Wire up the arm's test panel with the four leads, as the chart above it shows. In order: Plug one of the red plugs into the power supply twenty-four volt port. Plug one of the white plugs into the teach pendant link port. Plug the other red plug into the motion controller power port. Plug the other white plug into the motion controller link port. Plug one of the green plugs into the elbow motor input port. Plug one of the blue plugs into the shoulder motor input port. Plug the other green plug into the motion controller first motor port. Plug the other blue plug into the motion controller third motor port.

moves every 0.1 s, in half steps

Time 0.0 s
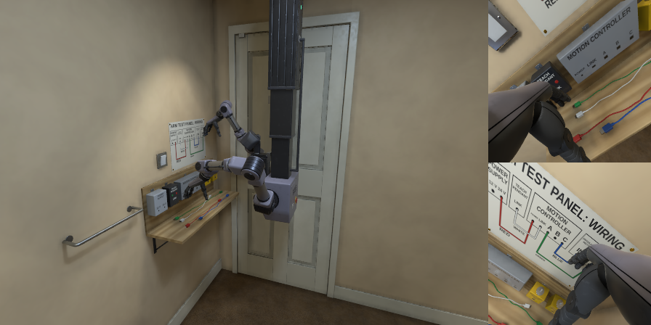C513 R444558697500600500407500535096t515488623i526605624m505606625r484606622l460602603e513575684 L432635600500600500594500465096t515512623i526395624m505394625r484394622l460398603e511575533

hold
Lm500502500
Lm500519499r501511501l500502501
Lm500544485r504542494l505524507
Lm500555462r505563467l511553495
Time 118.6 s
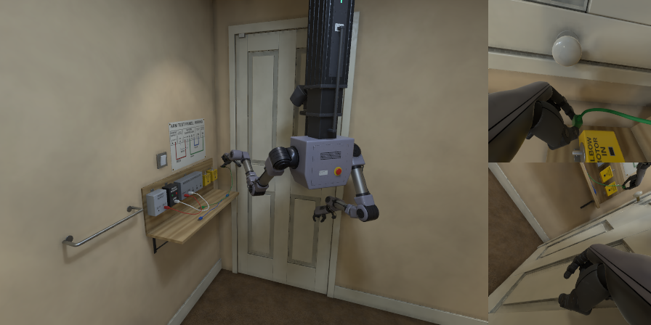C513 R634712680506590542407489535015t514525624i522567626m505543574r489540566l473538559e668649577 L456624732430566527487525404003t515467624i521443625m505455563r488457556l472460551e521636637

L477582487498480506500
L484558491499488504500
L491528495
Lt502487496i499514494
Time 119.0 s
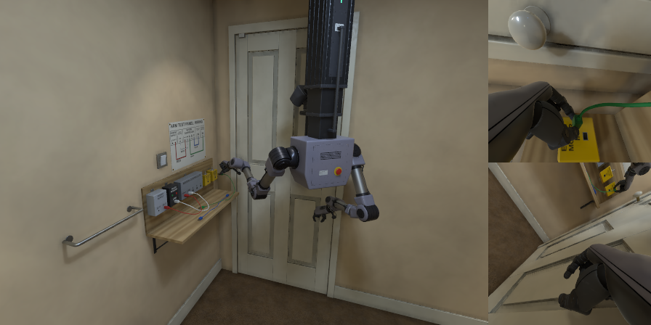C513 R634712680506590542407489535015t514525624i522567626m505543574r489540566l473538559e668649577 L453637730426565519496524403003t515467623i521442625m505455563r488457556l472460551e523640633

L500502500
hold
hold
hold
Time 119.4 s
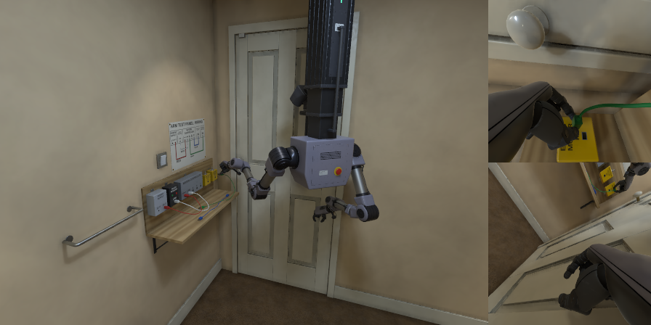C513 R634712680506590542407489535015t514525624i522567626m505543574r489540566l473538559e668649577 L453637730426564519496524403003t515468624i521443625m505455563r488457556l472460551e523640633

hold
hold
hold
L495510494498506499500
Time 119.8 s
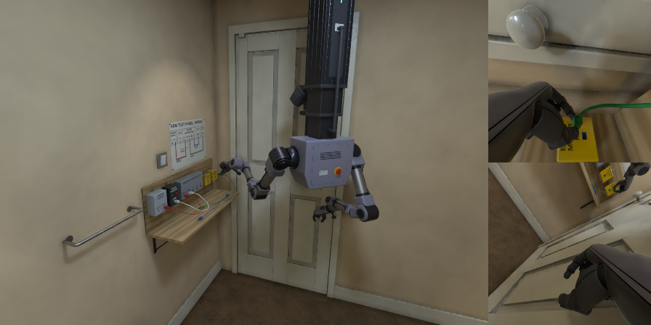C513 R634712680506590542407489535015t514525624i522567626m505543574r489540566l473538559e668649577 L453637730426565519496524403003t515468624i521443625m505455563r488457556l472460551e523640633

L493520490499510498500
L487524486499512498500
L487522488501512498500
L483514493500510500500
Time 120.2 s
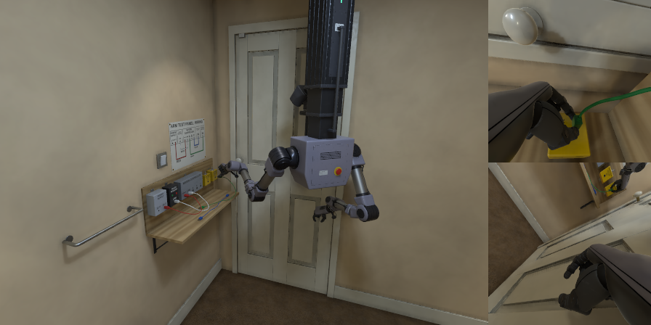C513 R634712680505590542407489535015t514525624i522567626m505543574r489540566l473538559e669649577 L450642727429566525488523404003t515468624i521443625m505455563r488457556l472460551e519642628

L486510498
L492506500
hold
hold
hold
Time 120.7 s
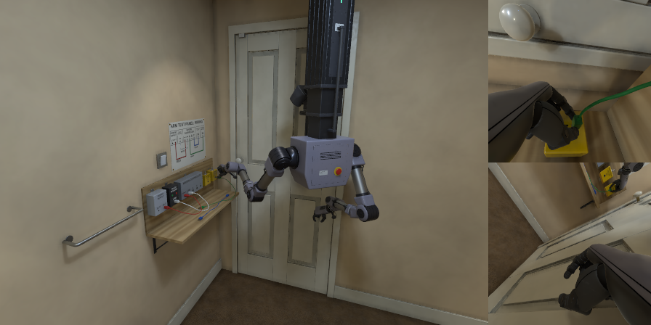C513 R634712680506590542407489535015t514525624i522567626m505543574r489540566l473538559e668649577 L449643727429565526487523404003t515468624i521443625m505455563r488457556l472460551e517642627

hold
L498500501
L495500503502498501500
L493500504
L491502504
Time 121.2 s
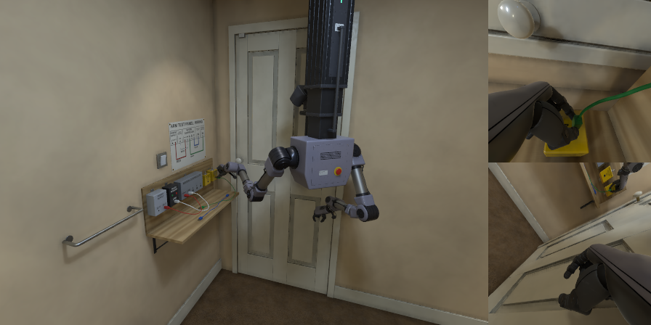C513 R634712680506590542407489535015t514525624i522567626m505543574r489540566l473538559e668649577 L448643728429565526487524404003t515468624i521443625m505455563r488457556l472460551e517642628

L489500503
L489500503
L488500505
L486500506
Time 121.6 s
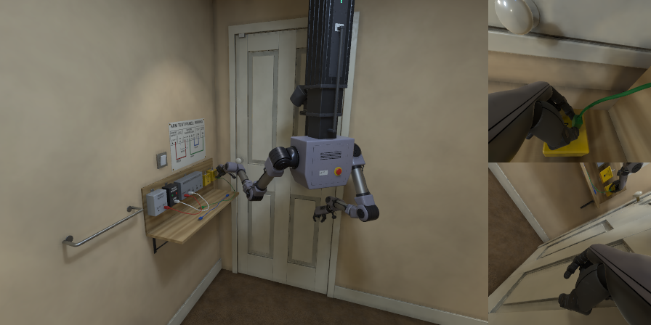C513 R634712680506590542407489535015t514525624i522567626m505543574r489540566l473538559e668649577 L446643728429565526487524404004t515468624i521443625m505455563r488457556l472460551e516641628

L500498500
hold
hold
L500500500
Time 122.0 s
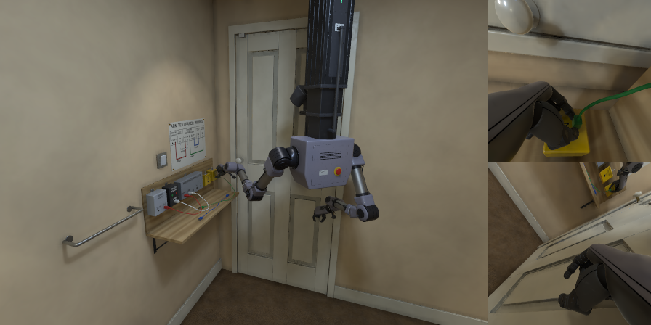C513 R634712680506590542407489535015t514525624i522567626m505543574r489540566l473538559e668649577 L446643728429565526487524404004t514468624i521443625m505455563r488457556l472460551e516641628

hold
hold
Lt503488497i499511496
Lt501495499i500505499
Lt500501500i500499500
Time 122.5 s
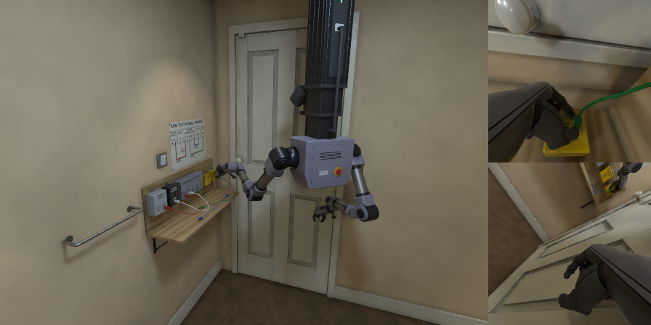C513 R634712680506590542407489535015t514525624i522567626m505543574r489540566l473538559e668649577 L446643728429565526487524404004t514468624i521442626m505455563r488457556l472460551e516641628

hold
Lt500501500
Lt500501500i500500499
Lt500502500i500498500
Lt501506500i501492500m500501502r500501502l500501502
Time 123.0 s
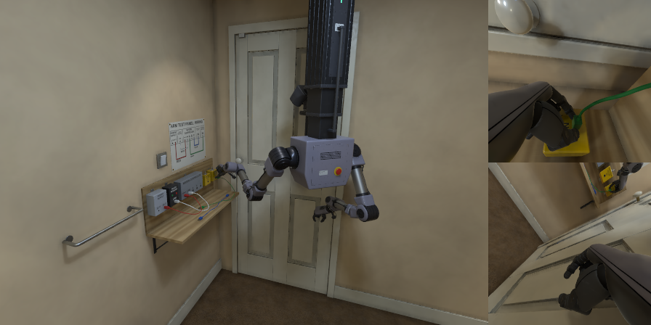C513 R634712680506590542407489535015t514525624i522567626m505543574r489540566l473538559e668649577 L446643728429565526487524404007t514471624i522441625m505455563r488457556l472460551e516641628

Li501491500m500501506r500501505l500501504
Lt501503500i501494500m500501508r500501505l500501504
Lm500501507r500501505l500501505
Lm500500505r500501505l500501504
